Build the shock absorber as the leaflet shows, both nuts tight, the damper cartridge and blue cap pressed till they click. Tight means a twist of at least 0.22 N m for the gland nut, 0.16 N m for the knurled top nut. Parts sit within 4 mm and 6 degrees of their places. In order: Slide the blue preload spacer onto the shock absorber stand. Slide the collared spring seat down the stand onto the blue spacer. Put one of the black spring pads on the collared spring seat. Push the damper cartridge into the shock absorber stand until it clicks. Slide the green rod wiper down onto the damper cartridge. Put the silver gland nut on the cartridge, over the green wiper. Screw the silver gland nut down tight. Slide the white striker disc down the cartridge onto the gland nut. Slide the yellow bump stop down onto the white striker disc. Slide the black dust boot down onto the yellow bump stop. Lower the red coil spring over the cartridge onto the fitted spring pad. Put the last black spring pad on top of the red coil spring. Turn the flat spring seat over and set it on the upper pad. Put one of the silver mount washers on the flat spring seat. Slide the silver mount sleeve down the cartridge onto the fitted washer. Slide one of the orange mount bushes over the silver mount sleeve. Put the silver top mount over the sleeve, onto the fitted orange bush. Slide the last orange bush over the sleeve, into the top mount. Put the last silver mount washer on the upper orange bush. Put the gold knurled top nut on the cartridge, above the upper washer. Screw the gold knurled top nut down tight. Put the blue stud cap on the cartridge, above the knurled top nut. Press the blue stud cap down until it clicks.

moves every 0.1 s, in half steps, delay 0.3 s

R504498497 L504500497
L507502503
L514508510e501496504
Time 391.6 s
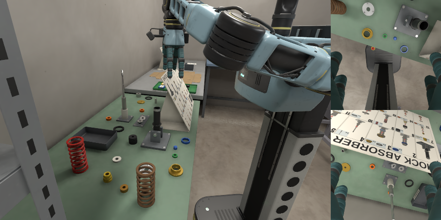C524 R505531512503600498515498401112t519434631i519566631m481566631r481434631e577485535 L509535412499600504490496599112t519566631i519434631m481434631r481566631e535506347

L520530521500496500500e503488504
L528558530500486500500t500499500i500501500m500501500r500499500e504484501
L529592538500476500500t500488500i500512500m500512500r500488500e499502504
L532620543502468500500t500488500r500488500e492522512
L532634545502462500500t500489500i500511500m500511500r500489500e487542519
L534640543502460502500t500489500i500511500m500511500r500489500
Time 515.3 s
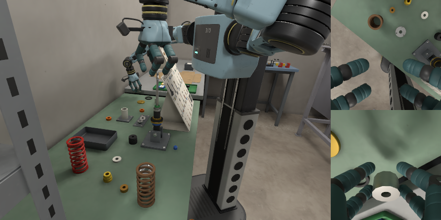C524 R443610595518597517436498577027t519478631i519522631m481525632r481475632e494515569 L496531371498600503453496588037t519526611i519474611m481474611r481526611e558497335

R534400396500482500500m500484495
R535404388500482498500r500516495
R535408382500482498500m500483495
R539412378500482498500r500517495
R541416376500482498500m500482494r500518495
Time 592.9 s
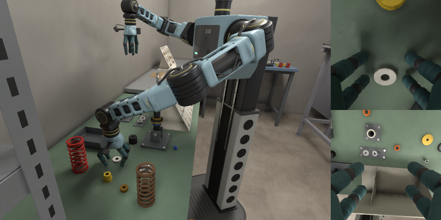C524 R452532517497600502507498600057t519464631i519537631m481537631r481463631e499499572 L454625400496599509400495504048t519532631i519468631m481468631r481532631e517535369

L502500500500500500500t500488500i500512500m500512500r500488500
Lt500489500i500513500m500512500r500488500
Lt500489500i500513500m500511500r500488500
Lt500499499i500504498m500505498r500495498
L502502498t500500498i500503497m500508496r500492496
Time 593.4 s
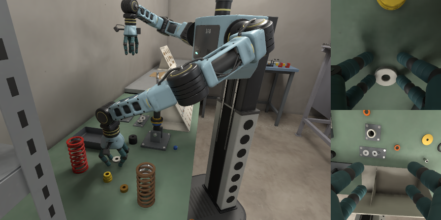C524 R452532517497600502507498600057t519464631i519537631m481537631r481463631e498498572 L454625401496600509400496504024t519519631i519479631m481479631r481521632e517535369

Lt500502499
Lt500497499i500505498m500511497r500489497
Lt500496500i500506499m500510498r500491498
Lt500495499i500506498m500511497r500490497
Li500505498m500512496r500489496
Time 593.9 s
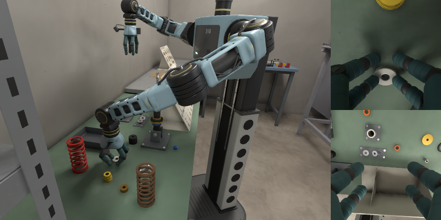C524 R452532517497600502507498600057t519464631i519537631m481537631r481463631e498498572 L454625401496599509400496504014t519516629i519486629m481483630r481517630e517535369

Lt500497499i500504499m500513496r500487496
Lt500497499i500504499m500515495r500486495
Lt500497499i500504499m500516495r500485495
Lt500497499i500504498m500517494r500484494
Lt500497499i500505498m500519493r500482493
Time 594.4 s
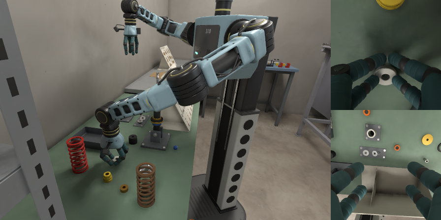C524 R452532517497600502507498600057t519464631i519537631m481537631r481463631e498498572 L454625401496599509400496504000t519510628i519494627m481483630r481517630e517535369

Lt500497498i500506497m500520492r500481492
Lt500496498i500506497m500521491r500480491
Li500507496m500522490r500478490
Lt500495498i500508496m500523490r500477490
Lt500494497i500509495m500524489r500476489
Lt500493497i500510495m500526488r500475488
Lt500493496i500511494m500527487r500474487
Lt500492496i500512493m500528486r500473486
Li500513492m500529485r500472485
Lt500491496i500514492m500530485r500471485
Lt500490495i500515491m500531483r500470484
Lm500532483r500469483
Lt500489494i500516490m500533482r500468482
Lt500488494i500517489m500534481r500467481
Lt500488493m500534480
hold
hold
Lt500488494r500466481
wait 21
L502502498
L502500498
L502498498
L502494498
L502490496
L502484498r500466480
L502480498
L502478500
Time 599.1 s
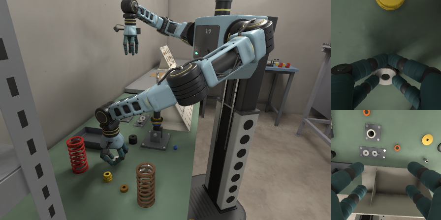C524 R452532517497600502507498600057t519464631i519537631m481537631r481463631e498499572 L454625400496599509400496504000t519507627i519497625m481483631r481517631e517535369

L502480500
L502482500
L502484498
L502488500
L502490500
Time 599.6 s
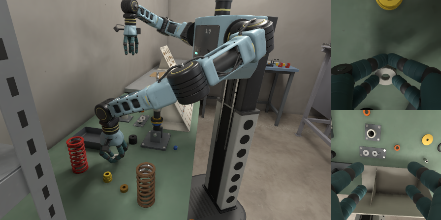C524 R452532517497600502507498600057t519464631i519537631m481537631r481463631e498499572 L454621400496600509400495504000t519507627i519497625m481483631r481517631e517533367

hold
hold
hold
hold
L502494498
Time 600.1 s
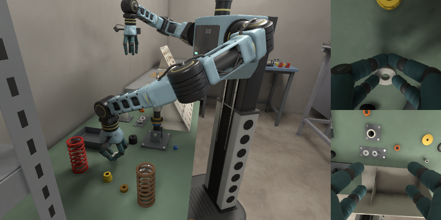C524 R452532517497600502507498600057t519464631i519537631m481537631r481463631e498499572 L454619400496600509400496504000t519507627i519497625m481483631r481517631e518532366

L502486498
L504478498
L504470500
L506460502
L506452504
L508444506500502500500
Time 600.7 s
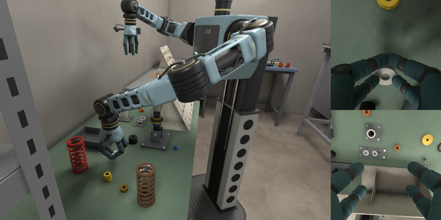C524 R452532517497600502507498600057t519464631i519537631m481537631r481463631e498499572 L454617400496600509400495504000t519507627i519497625m481483631r481517631e518531365

L510438508500504500500e498468482
L512428508500506500500e498460480
L516420510500506498500
L522410514500508498500
L528402520500508498500
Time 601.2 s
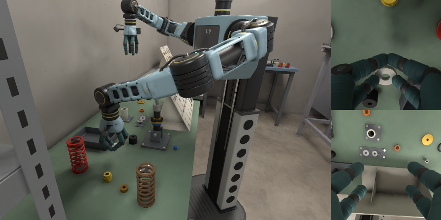C524 R452532517497600502507498600057t519464631i519537631m481537631r481463631e498499572 L455607402495600509400495505000t519507627i519497625m481483631r481517631e518527362

L536394526500508500500
L540388532502510498500
L544384538502510498500
L546380542500510498500
L548380548500510498500
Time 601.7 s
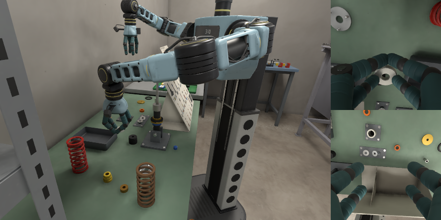C524 R452532517497600502507498600057t519464631i519537631m481537631r481463631e498499572 L459589405496600509401495510000t519507627i519497625m481483631r481517631e520518357

L550382550500510498500
L552386552500512498500
L556392552500512498500
L558402552500510498500
L558410554500510498500
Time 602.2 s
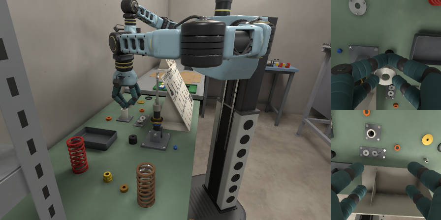C524 R452532517497600502507498600057t519464631i519537631m481537631r481463631e498499572 L468566414496600509401495516000t519507627i519497625m481483631r481517631e521508354

L556420554502508498500
L554430554502508498500
L552438550500508498500
L548444546
L544452540500506498500
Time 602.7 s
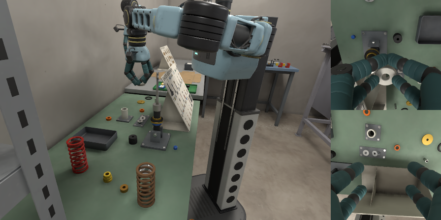C524 R452532517497600502507498600057t519464631i519537631m481537631r481463631e498499572 L479547425497600509403495523000t519507627i519497625m481483631r481517631e521500355

L538456536e492472518
L536468532502504498500
L534478528502504500500
L532492524
L528502522500504500500
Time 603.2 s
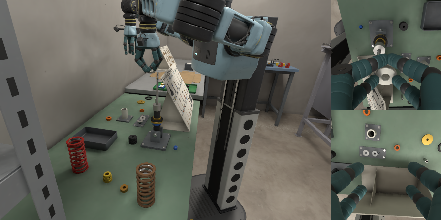C524 R452532517497600502507498600057t519464631i519537631m481537631r481463631e498499572 L488537434498600509404495527000t519507627i519497625m481483631r481517631e518493359

L524506518
L518508514
L512506508
hold
hold
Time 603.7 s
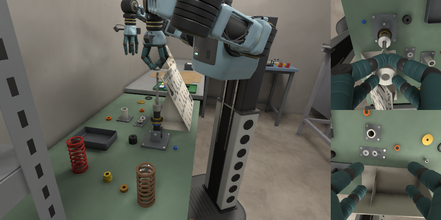C524 R452532517497600502507498600057t519464631i519537631m481537631r481463631e498499572 L492536438498600509404495529000t519507627i519497625m481483631r481517631e517492361

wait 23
L504504498
L504508496
L504510496
L502510498
L502510498
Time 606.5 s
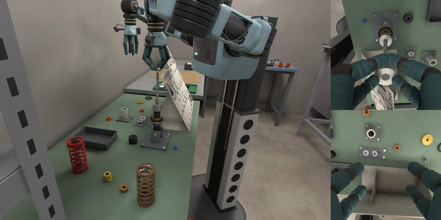C524 R452532517497600502507498600057t519464631i519537631m481537631r481463631e498499572 L493537439498600510404496529000t519507627i519497625m481483631r481517631e517493361

L502512498
hold
hold
hold
hold
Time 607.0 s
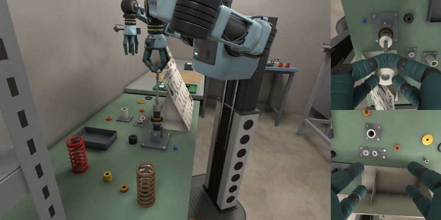C524 R452532517497600502507498600057t519464631i519537631m481537631r481463631e498499572 L493539439498600510404496529000t519507627i519497625m481483631r481517631e517494361

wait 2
L502518498504500498500
L502538498508500498500
L504556498512500496500
L504566496514502496500
L504570496516500496500
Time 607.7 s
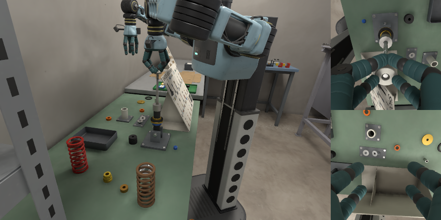C524 R452532517497600502507498600057t519464631i519537631m481537631r481463631e498499572 L493541439498599510404496529000t519507627i519497625m481483631r481517631e517494361

L502570496516500498500
L502560496
L502548496
L504536498
L504532500
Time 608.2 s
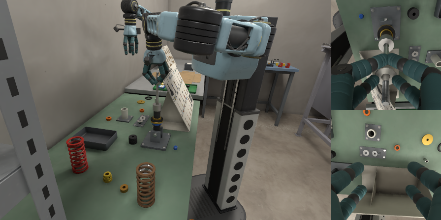C524 R452532517497600502507498600057t519464631i519537631m481537631r481463631e498499572 L493553438501598519404496529000t519507627i519497625m481483631r481517631e519503357

L502538500500500500500
L502550498
L502562498
L502570498
L502564498
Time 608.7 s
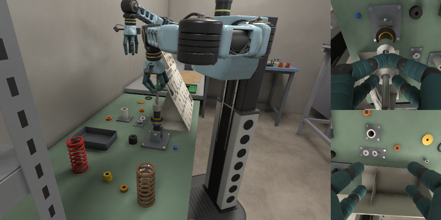C524 R452532517497600502507498600057t519464631i519537631m481537631r481463631e498499572 L493561438502598521404495529000t519507627i519497625m481483631r481517631e520508356

L504552498
L504534498
Lt500489494m500534481r500467481
Lt500497498i500507495m500524488r500477488
Lt500513503i500486504m500498499r500504500
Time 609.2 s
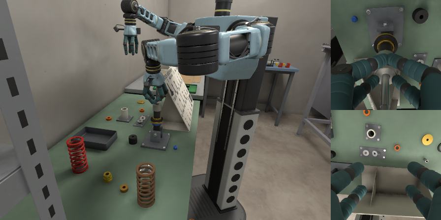C524 R452532517497600502507498600057t519464631i519537631m481537631r481463631e498499572 L493573438502598521404496529000t519507627i519497625m481483631r481516631e520513356

Lt500523504i500471506m500478503r500521502
Lt500524503i500471505m500475503r500524502
Lm500477502r500525502
Lm500490501r500512501
Lm500498500r500503500
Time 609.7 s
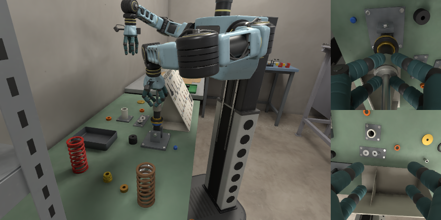C524 R452532517497600502507498600057t519464631i519537631m481537631r481463631e498499572 L493576438502598522404495529017t519519630i519486629m481485629r481515629e520514356

Lr500498500
hold
hold
L496500482
L490500462
L478504432500498500500t500494500i500508499m500509499r500491499
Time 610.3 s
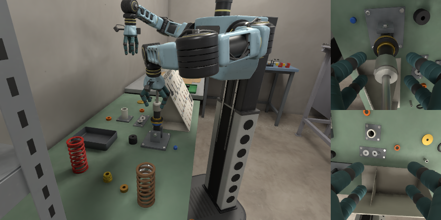C524 R452532517497600502507498600057t519464631i519537631m481537631r481463631e498499572 L493576438502598521404495529051t519534630i519467631m481465631r481535631e520514356

L466510410502494500500t500497500i500502500m500503500r500497500e542494460
L454522390502490500500t500492499i500511498m500511498r500489498
L445532378502488500500t500500501i500498501m500499501r500501501
L441544374502486500500t500502501m500498501
L437552374500486500500m500496501
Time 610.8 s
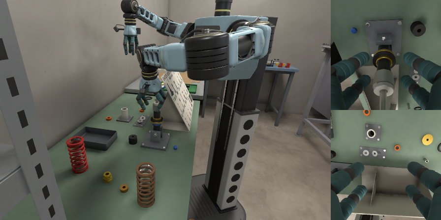C524 R452532517497600502507498600057t519464631i519537631m481537631r481463631e498499572 L489577428501598522404495527044t519530630i519471630m481470631r481530630e524514351

L435560378500486500500
L431564382500486500500i500499500
L429570386502486502500
L429572388502486502500
L428576392500486502500
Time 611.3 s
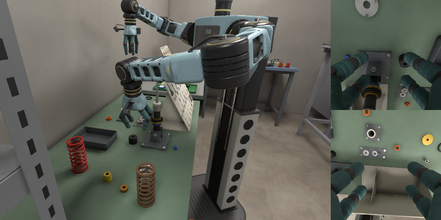C524 R452532517497600502507498600057t519464631i519537631m481537631r481463631e498499572 L476586404500597524402496518046t519531631i519469631m481470631r481530631e532516345

L430580398500486502500
L436580408500486502500
L442578420500486502500
L456568440
L470556460498492504500
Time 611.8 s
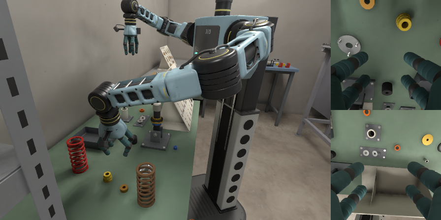C524 R452532517497600502507498600057t519464631i519537631m481537631r481463631e498499572 L461601383499597526400496509046t519531631i519469631m481469631r481530631e530523348

L484536478
hold
L498508498498498502500
hold
hold
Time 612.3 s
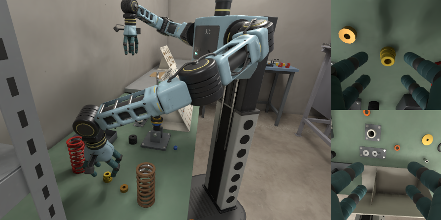C524 R452532517497600502507498600057t519464631i519537631m481537631r481463631e498499572 L454612373497597526400496503046t519531631i519469631m481469631r481530631e524530357

hold
L502514502
L500528504
L500540504
L500544502
L502540500500500500500
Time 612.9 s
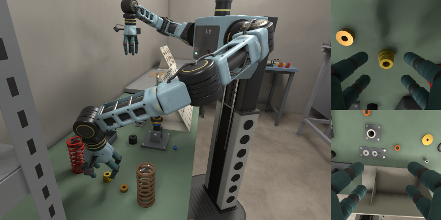C524 R452532517497600502507498600057t519464631i519537631m481537631r481463631e498499572 L453614373496597525400495503046t519531631i519469631m481469631r481530631e523530358

L502532498
L502520498
L502512502
hold
hold
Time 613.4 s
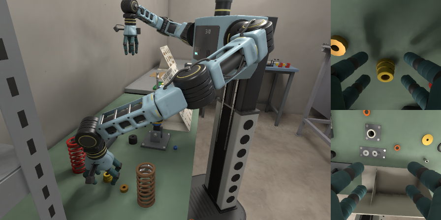C524 R452532517497600502507498600057t519464631i519537631m481537631r481463631e498499572 L453621373496597526400495503046t519531631i519469631m481469631r481530631e521535364

hold
Lt500494500i500506500m500506500r500493500
Lt500488500i500512500m500512500r500487500
Lt500488500i500512500m500512500r500487500
Lt500494500i500507500m500506500r500494500
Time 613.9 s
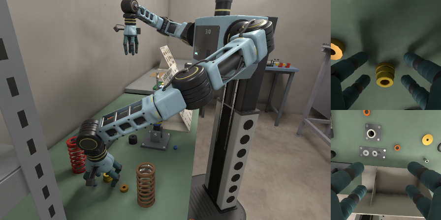C524 R452532517497600502507498600057t519464631i519537631m481537631r481463631e498499572 L453623373496597525400495503046t519531631i519469631m481470631r481530631e520536365

Lt500496500i500505500m500505500r500496500
Lt500497499i500503499m500505498r500495498
Lt500493497i500509496m500511496r500488495
Lt500491496i500514494m500517493r500483493
Li500511496m500515494
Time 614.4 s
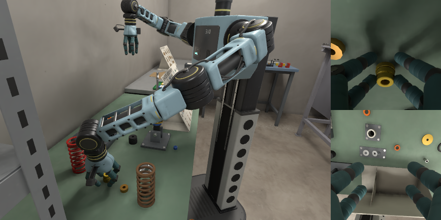C524 R452532517497600502507498600057t519464631i519537631m481537631r481463631e498499572 L453623373496597525400495503021t519518631i519481631m481480632r481519632e520536365

hold
L502494500t500500501i500501500m500514495r500486495
L504488500t500507504i500490505m500502501r500499501
L504482498
L504474498m500503500r500498500
